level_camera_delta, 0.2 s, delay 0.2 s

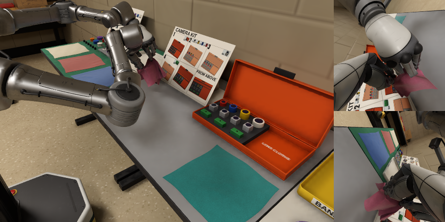R -127 429 1021, 40 86 31, -61 0 79, 0, tips 18 47 134, 27 56 136, 6 50 134, -11 47 60. L -75 396 1062, 35 90 27, -61 0 79, 0, tips 18 -47 133, 28 -58 137, 5 -42 129, -11 -47 60. Base. Camera 585, 0 56 83, 100 0 0

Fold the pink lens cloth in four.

R507503505510500487500t505536479i493477489m499484489r500500500 L503495502509500487501t505464480i491526488m499506496r500500500
